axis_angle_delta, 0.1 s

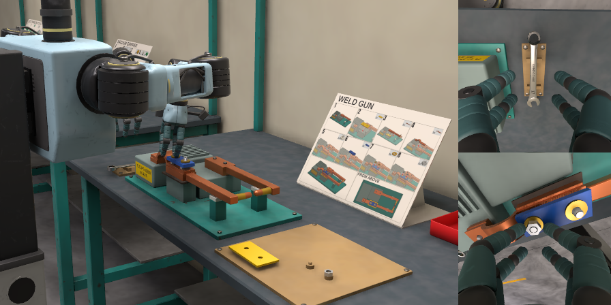R 421 142 129, -15 8 -99, -46 -89 0, 21, tips 18 -19 131, 19 19 131, -19 18 131, -19 -18 131. L 449 425 130, 3 3 -100, 11 99 3, 49, tips 19 33 131, 19 -32 131, -19 -32 131, -19 33 131. Base. Camera -524 -1289 611, 60 75 -27, 78 -63 1

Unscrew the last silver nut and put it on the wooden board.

right position: 0.8 0.8 0.0; rotation: 0.01 0.01 -1.00 39.0; gripper: 2.1; thumb: 0.0 0.0 0.0; index: 0.0 0.0 0.0; middle: 0.0 0.0 0.0; ring: 0.0 -0.1 0.0
left position: 0.0 0.0 0.0; gripper: 4.9; thumb: 0.0 0.0 0.0; index: 0.0 0.0 0.0; middle: 0.0 0.0 0.0; ring: 0.0 0.0 0.0
